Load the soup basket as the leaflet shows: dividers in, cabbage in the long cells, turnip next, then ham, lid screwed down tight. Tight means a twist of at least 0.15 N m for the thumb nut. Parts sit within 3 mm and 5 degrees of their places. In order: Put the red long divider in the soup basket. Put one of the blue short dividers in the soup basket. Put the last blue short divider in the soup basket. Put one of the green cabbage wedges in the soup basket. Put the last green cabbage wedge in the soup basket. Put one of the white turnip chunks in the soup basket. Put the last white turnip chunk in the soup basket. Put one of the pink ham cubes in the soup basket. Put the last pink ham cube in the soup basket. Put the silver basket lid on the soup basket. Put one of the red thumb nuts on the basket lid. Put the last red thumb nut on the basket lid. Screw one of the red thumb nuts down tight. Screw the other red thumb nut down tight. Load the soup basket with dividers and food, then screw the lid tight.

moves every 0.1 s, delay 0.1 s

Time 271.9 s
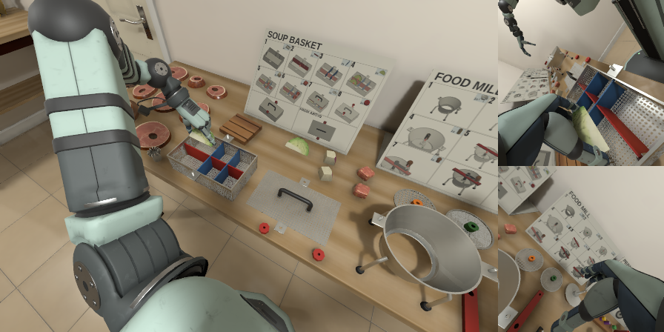C553 R624573276500600500561501579080t513490603i518589604m503589605r489590602e586515190 L462614364505599509414500552055t512507604i512415605m505462553r492464547e443530323 E538552

hold
hold
hold
L500499499t501483502
hold
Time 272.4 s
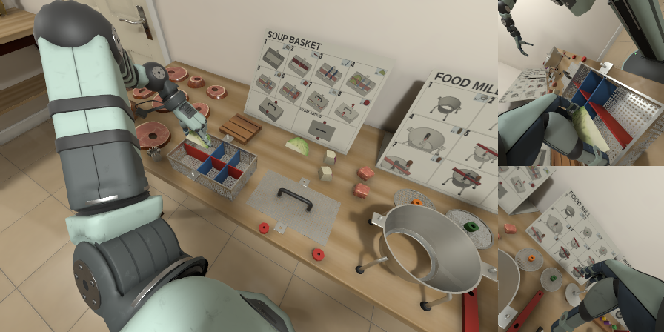C553 R624573276499600500561501579080t513490603i518589604m503589605r489590602e586515190 L460616364505599509415499552055t512507604i512415605m505462553r492464547e442532324 E538552

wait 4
L501499498
hold
hold
hold
L501500499
L502502499500500499500
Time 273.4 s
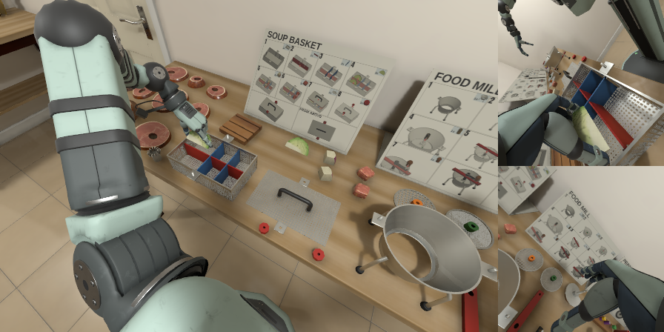C553 R624573276499600500561501579080t513490603i518589604m503589605r489590602e586515190 L460617364505599509415499552055t513507604i512415605m505462553r492464547e442531324 E538552

L503503499499500498500
L501504499
L499505499
L499505499
L500505499
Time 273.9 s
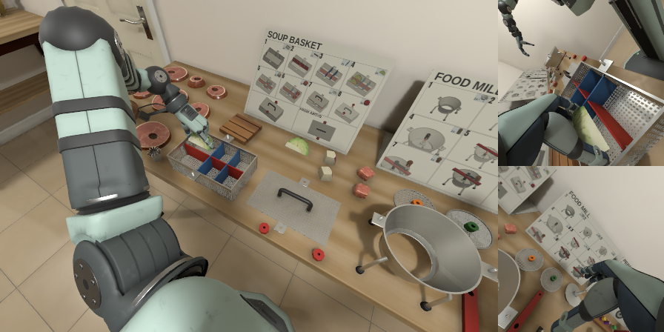C553 R624573276499600500561501579080t513490603i518589604m503589605r489590602e586515190 L461619364507599508415502552055t513507604i512415605m505462553r492464547e442533325 E538552

L500505499
L500505499
L499505499
L499504499
L500502498
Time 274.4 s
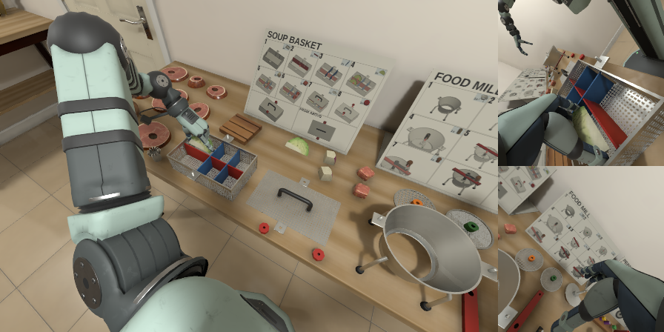C553 R624573276499600500561501579080t513490603i518589604m503589605r489590602e586515190 L460622365507599508415502552055t513507604i512415605m505462553r492464547e442535326 E538552

hold
hold
hold
L500506499
L500514499
L499518499
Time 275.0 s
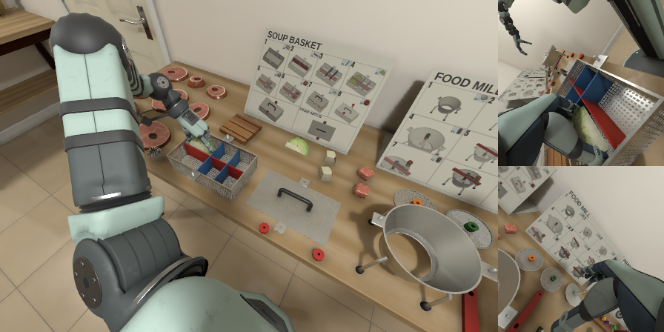C553 R624573276499600500561501579080t513490603i518589604m503589605r489590602e586515190 L460624365507599508415501552055t513507604i512415605m505462553r492464547e442536327 E538552

L500517499
L500516499
L500514499
L500508498
L500502498
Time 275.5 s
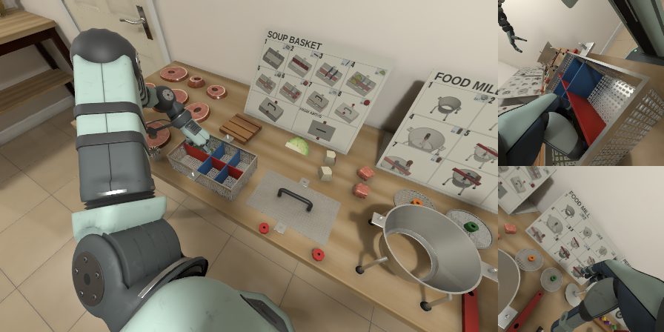C553 R624573276499600500561501579080t513490603i518589604m503589605r489590602e586515190 L460633365507599508415502552055t513507604i512415605m505462553r492464547e443542330 E538552

hold
hold
Lt500491501i500506501
Lt499500500i500499500
Lt500501500
L500499499
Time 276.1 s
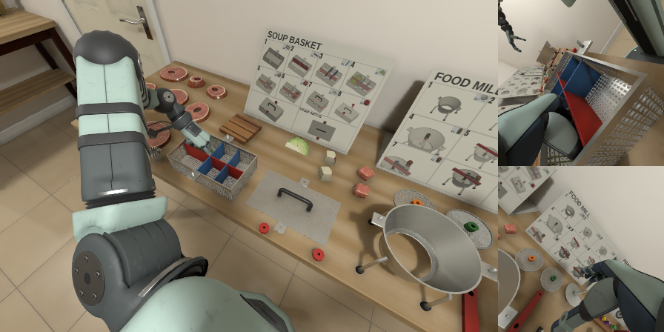C553 R624573276499600500561501579080t513490603i518589604m503589605r489590602e586515190 L460634364507599508415501552056t513507604i512414605m505462553r492464547e443542331 E538552

Lt500501500i500499500
hold
hold
Lt500502500
L500494499
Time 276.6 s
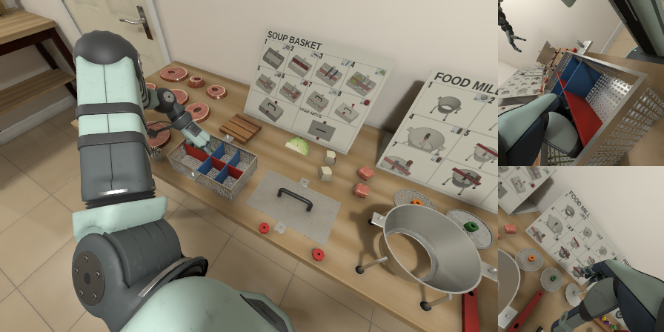C553 R624573276499600500561501579080t513490603i518589604m503589605r489590602e586515190 L460634364507599508415502552057t513507604i513414605m505462553r492464547e443542331 E538552

L500485500
L500477499t500503499i500499499
L500474498i500499500
L500471499i500501500
L499467500
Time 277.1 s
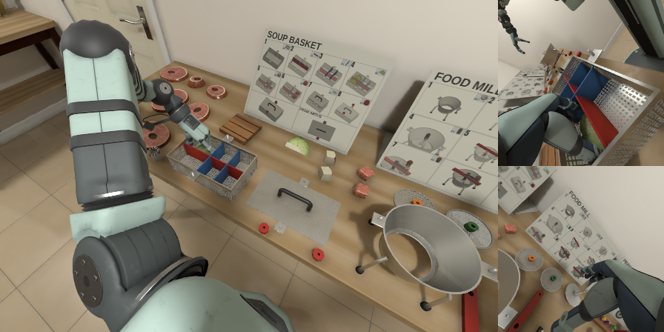C553 R624573276499600500561501579080t513490603i518589604m503589605r489590602e586515190 L460626365507599508415501552057t513508604i513414604m505462553r492464547e443537328 E538552

L507466501
L521470501t500504498
L536478502500501500500t500501500m500501504r500501503
L546489503t500499501i500499500m500501506r500501504
L551497504500501500500t500497501m500501506r500501505
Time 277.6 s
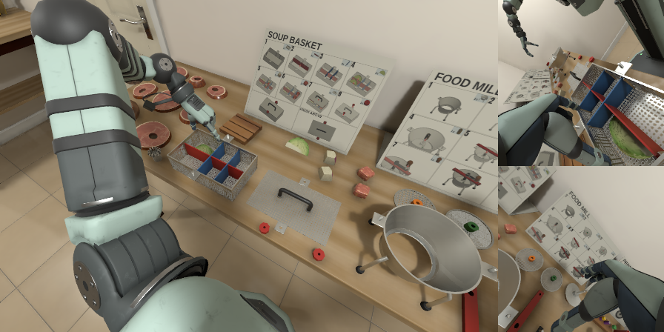C553 R624573276500600500561501579080t513490603i518589604m503589605r489590602e586515190 L469611366507599508415501552059t513511603i513415605m505463554r492464548e444530323 E538552

L553500503500501500500m500500505r500501504
L552500503501501500500r500501504
L551498503501501500500m500500502
L551498503501501500500
L552499503501501500500
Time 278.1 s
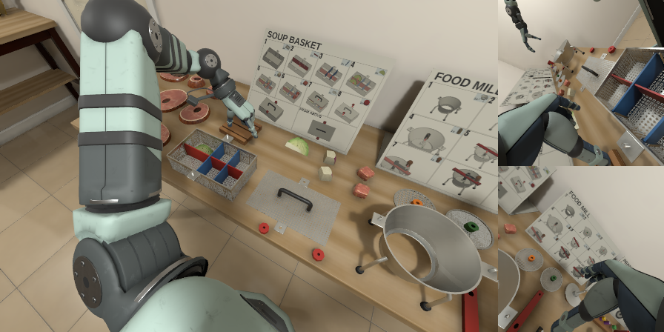C553 R624573276499600500561501579080t513490603i518589604m503589605r489590602e586515190 L496610368506599508416501554056t513508604i513414605m505463562r492466555e457531326 E538552

L553499504500501500500
L553499505500501500500
L552500506
L550502505501501500500
L543509504
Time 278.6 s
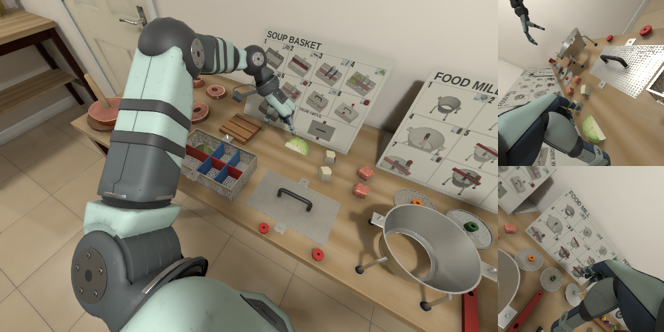C553 R624573276499600500561501579080t513490603i518589604m503589605r489590602e586515190 L525610371505600508417500556056t513508604i513414605m505464562r492466555e470539330 E538552

L532521502
L518529501
L507530500
L500522499
L498510499
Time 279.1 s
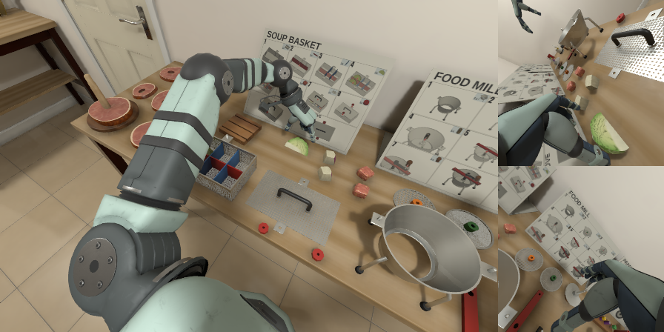C553 R623573276499600500561501579080t513490603i518589604m503589605r489590602e586515190 L540621373505600509417499556056t513508604i513414605m505464562r492466555e479552333 E538552

hold
hold
hold
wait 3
L498499499
hold
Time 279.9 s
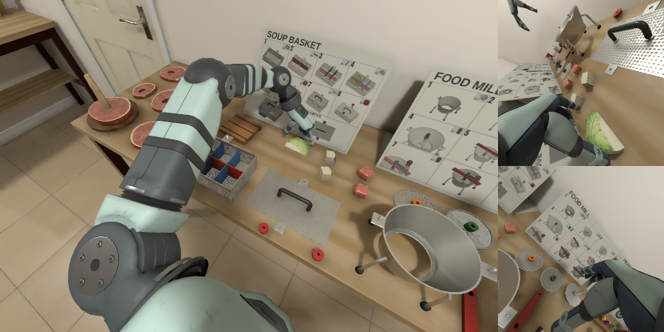C553 R623573276499600500561501579080t513490603i518589604m503589605r489590602e586515190 L540624373505599509417499556056t513508604i513414605m505464562r492466555e480553334 E538552

hold
hold
Lt500501500i500499500
Lt500503499i500497499
hold
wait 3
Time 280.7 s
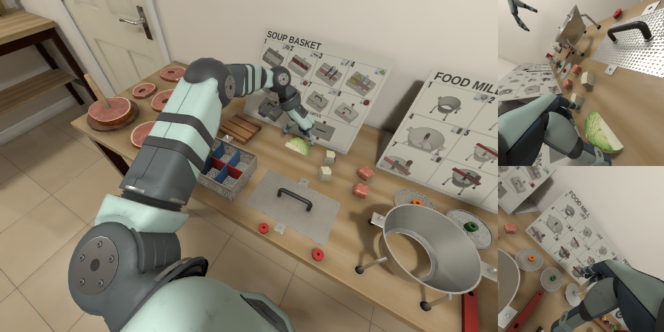C553 R623573276499600500561501579080t513490603i518589604m503589605r489590602e586515190 L539624373505599509417499556060t513510603i513412604m505464562r492466555e480553334 E538552

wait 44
L499504498
L500513497501501499500
L501519497
L501518498501500499500
L499516499
L499515499
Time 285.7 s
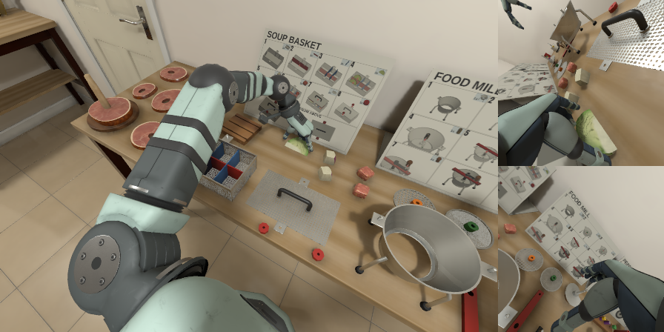C553 R623573276499600500561501579080t513490603i518589604m503589605r489590602e586515190 L540631373506599510418500557060t513511603i513412604m505464562r492466555e481557334 E538552

L499512499
hold
hold
hold
hold
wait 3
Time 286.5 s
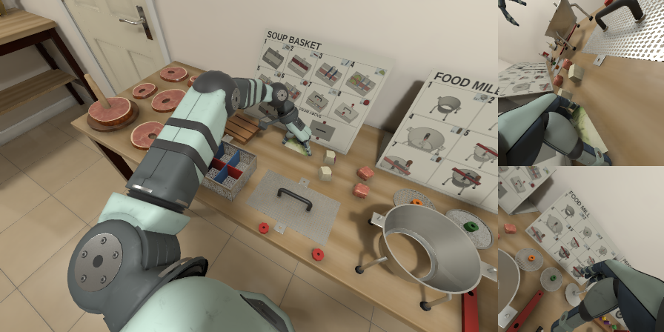C553 R623573276499600500561501579080t513490603i518589604m503589605r489590602e586515190 L540636373507599510418500557060t513510603i513412604m505464562r492466555e482559335 E538552

Lt499499500i500498499
Li501498499
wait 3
Lt500499500i500497499
Lt501498500
Lt501496501i500497499
hold
hold
Li500501501
Lt502497500
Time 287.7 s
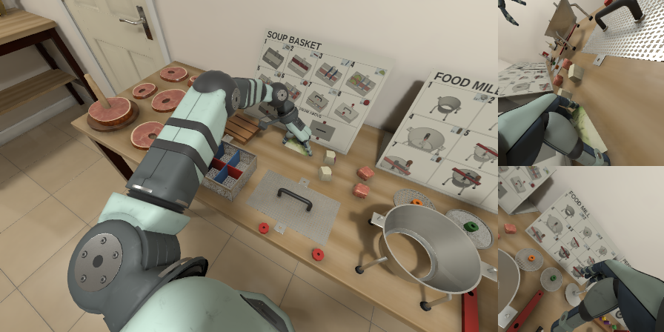C553 R623573276499600500561501579080t513490603i518589604m503589605r489590602e586515190 L540636373506599510418499557060t512509603i513409603m505464562r492466555e482559335 E538552

hold
Li500501500
hold
hold
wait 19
L501500500
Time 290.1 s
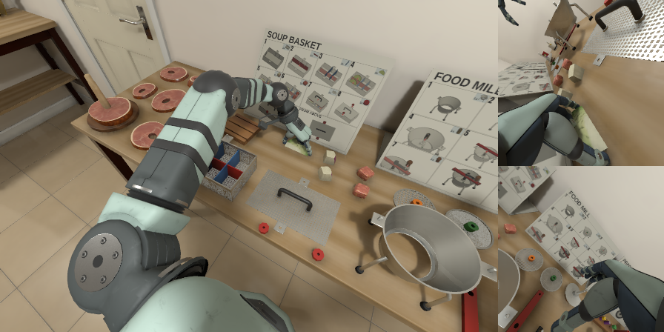C553 R623573276499600500561501579080t513490603i518589604m503589605r489590602e586515190 L540635373506599510418499557057t513507603i513411603m505464562r492466555e482559335 E538552

L502500501
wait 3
Lt498499500
hold
Lt498489503i500510502
Lt498488502i500512502
Lt498492502i500506502
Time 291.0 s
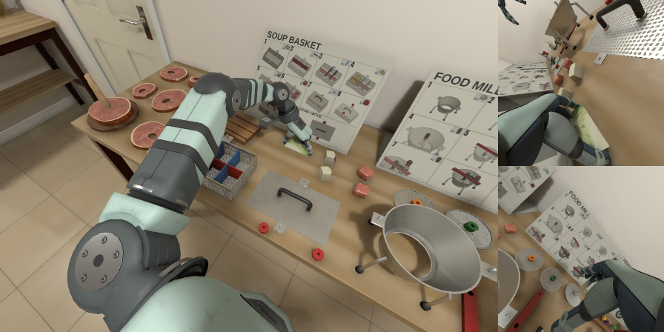C553 R624573276499600500561501579080t513490603i518589604m503589605r489590602e586515190 L541635374506599510418499557056t515507603i513413604m505464562r492466555e482560335 E538552

Lt499491502i500507502
Lt499486502i500513503m500500498r500500498
Lt500483501i500516502m500500497
Lr500500497
Lm500500497
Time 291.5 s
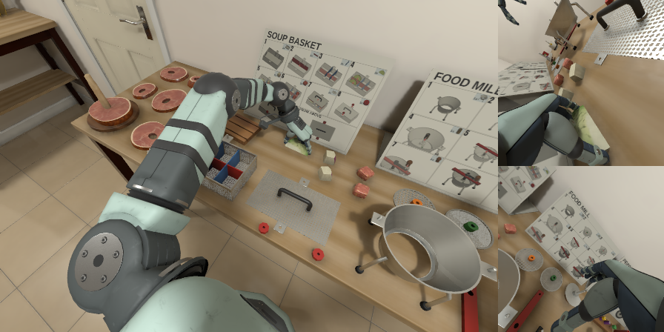C553 R624573276499600500561501579080t513490603i518589604m503589605r489590602e586515190 L541635374506599510418499557053t513505604i512416605m505463560r492466554e482560335 E538552

Lr500500498
L500501499
Lm500500497r500500498
hold
L500497499t500485501r500500498
L500485499m500500498r500500498
